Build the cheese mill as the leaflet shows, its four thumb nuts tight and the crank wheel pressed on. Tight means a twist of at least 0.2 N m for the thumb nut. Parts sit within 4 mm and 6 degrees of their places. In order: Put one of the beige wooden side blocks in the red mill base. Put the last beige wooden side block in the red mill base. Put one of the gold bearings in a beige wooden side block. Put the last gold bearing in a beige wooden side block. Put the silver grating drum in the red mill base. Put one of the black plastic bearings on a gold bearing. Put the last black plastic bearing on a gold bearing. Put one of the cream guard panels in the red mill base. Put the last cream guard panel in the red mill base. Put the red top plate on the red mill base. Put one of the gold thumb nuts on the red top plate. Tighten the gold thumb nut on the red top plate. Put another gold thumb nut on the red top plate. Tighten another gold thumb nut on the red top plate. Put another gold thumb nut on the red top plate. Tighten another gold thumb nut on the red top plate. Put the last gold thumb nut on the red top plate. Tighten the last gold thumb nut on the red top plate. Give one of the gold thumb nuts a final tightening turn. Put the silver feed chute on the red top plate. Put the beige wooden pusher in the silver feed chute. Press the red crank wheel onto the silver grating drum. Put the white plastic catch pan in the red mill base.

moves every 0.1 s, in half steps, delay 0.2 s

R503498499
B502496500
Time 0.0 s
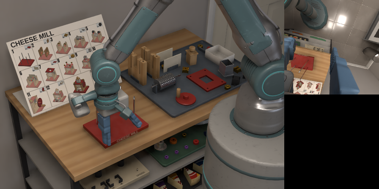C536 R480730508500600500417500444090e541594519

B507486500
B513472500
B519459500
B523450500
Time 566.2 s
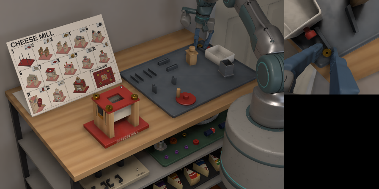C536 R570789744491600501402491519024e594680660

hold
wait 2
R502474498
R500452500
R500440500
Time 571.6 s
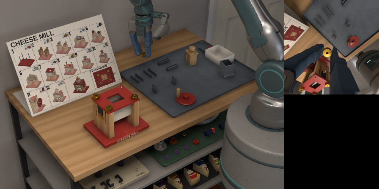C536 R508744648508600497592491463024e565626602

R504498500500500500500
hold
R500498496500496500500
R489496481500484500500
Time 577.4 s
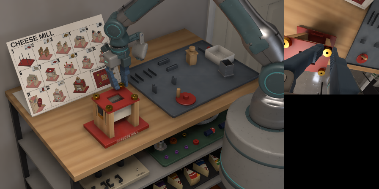C536 R487754613508600504585491552024e552629586

R504498495500540500500
R504498495500542500500
R504498495500542500500
R503500495500540500500
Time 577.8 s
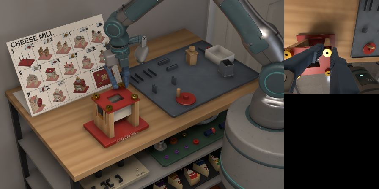C536 R488754613509600502596491525024e552629586

R503500494500540500500
R502498494500540500500
R502498494500542500500
R504498494500542500500
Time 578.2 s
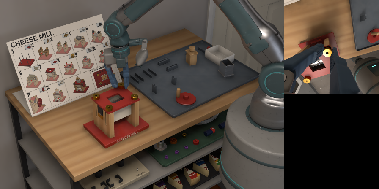C536 R488754612509600499600491496024e552630587

R503498493500540500500
R503500493500540500500
R502498493500540500500
R502498493500540500500
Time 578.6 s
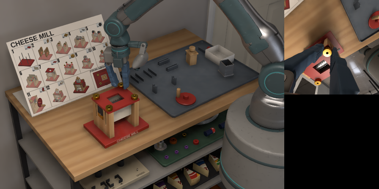C536 R488754611508600497594491467024e552629587

R502500495500540500500
R502500495500540500500
R501498494500540500500
R501498494500540500500
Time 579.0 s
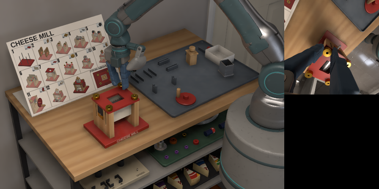C536 R488754610507600495580491441024e552629587

R500500494500542500500
R498500496500542500500
R498498496500540500500
R498498496500540500500
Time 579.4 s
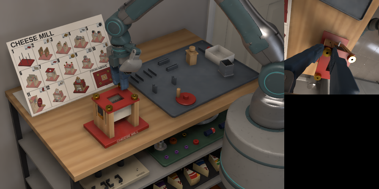C536 R487754609505600493559491420024e552629587

R498500496500540500500
R497498496500540500500
R497498497500540500500
R497500497499540502500
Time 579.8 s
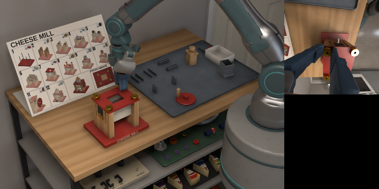C536 R486754608503600492533491406024e553629587

R497498497500540502500
R496498497500540500500
R498498498500540500500
R498500498500540502500
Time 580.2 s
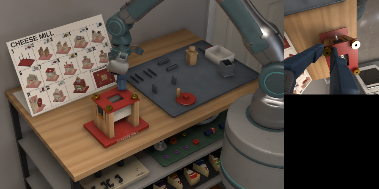C536 R485754608501600492505491400024e553629587

R498498498500540502500
R498498498500540500500
R498498498500540500500
R498498499498540501500
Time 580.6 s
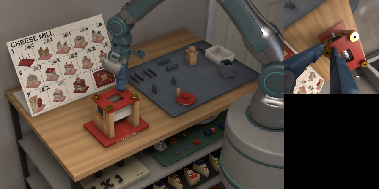C536 R484754608498600492476492403024e553628587

R497498499498540501500
R498498501500542500500
R498498501501542502500
R498498501501540502500
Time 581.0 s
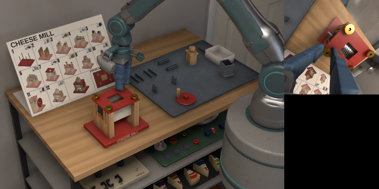C536 R483754608496600493448492415024e554628587

R498498501500540500500
R499500501500540500500
R499500501500540500500
R499498502499540502500
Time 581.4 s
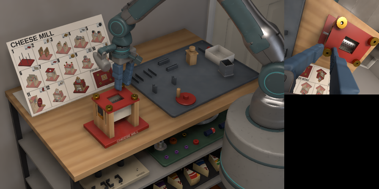C536 R482754609494600494426492434024e554628587

R499498502499540502500
R499498502500532500500
hold
hold
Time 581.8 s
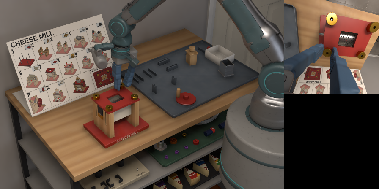C536 R482754609493600496410492456024e554627586

hold
R502498501499522502500
R500498504501544503500
R500498504502554501500
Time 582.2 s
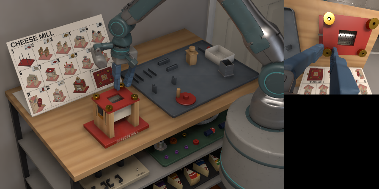C536 R482754609492600496408491463024e554627586

R501498504500554500500
R501498504500556500500
R500500504500556500500
R502500504500554500500
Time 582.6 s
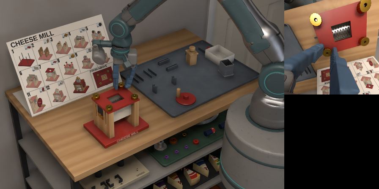C536 R481754611492600500400492502024e554627586

R503498504500554502500
R503500503500556502500
R503500503500556500500
R504498505500556500500
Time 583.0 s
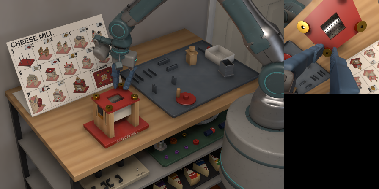C536 R481754612492600504409491540024e554627585

R505498504500552500500
R504498502500540500500
R504498502499526501500
R504498501499520501500
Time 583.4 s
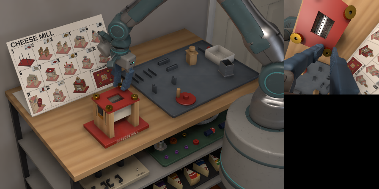C536 R482754613494600506429492569024e554627585

R503498500500518500500
R504498501500518500500
R504498501500522500500
R506498502502534501500
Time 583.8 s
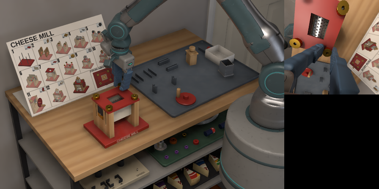C536 R482754613495600507439492579024e554628585

R506498502502546501500
R507498504500554500500
R507498503500552500500
R506498502500532500500
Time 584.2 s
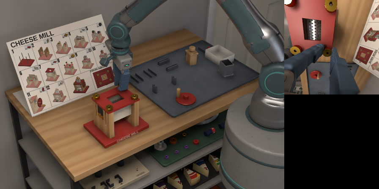C536 R483754614497600508465492593024e553628585

hold
hold
R502498500500500500514
R502498500500500500510
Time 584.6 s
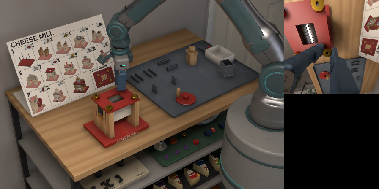C536 R483754614498600508479492597024e553628585

hold
hold
hold
R504498503
R501498506500496500500
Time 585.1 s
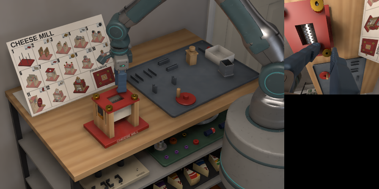C536 R483754615499600508479492597034e553628585

R497498504500468500500
R494496497502440502500
R496496493501424502500
R496496490500422500500
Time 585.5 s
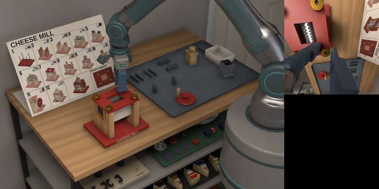C536 R482755615497600508459491591034e553628586

R495498490500422500500
R496498489500420500500
R499496487499420501500
R501496487498422501500
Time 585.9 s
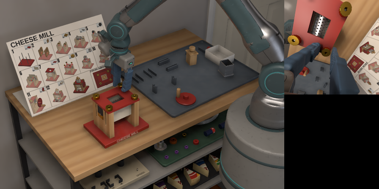C536 R481755613493600506420491560034e553628585

R502498490501422502500
R503498489501420502500
R506498487500420500500
R506498488500422500500
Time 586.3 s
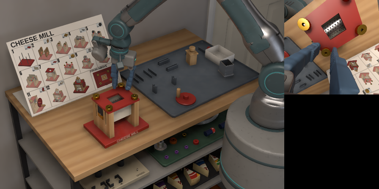C536 R480755611491600501401491507034e554627586

R507498489498422500500
R509498490498422501500
R510498491499420502500
R511496493500420500500
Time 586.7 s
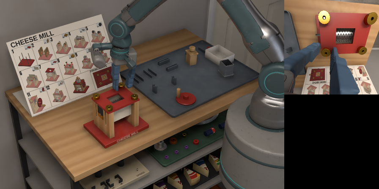C536 R481755609492600496413491452034e554628587

R512496492500422500500
R513498493500422500500
R515498497500420500500
R515498499500420500500
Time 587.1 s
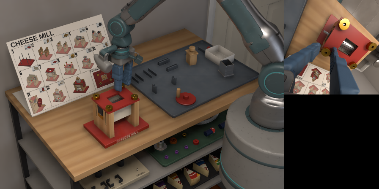C536 R483755607496600491459490409034e554628587

R515498499498422501500
R514496500498422500500
R514496502500422500500
R514496504500422500500
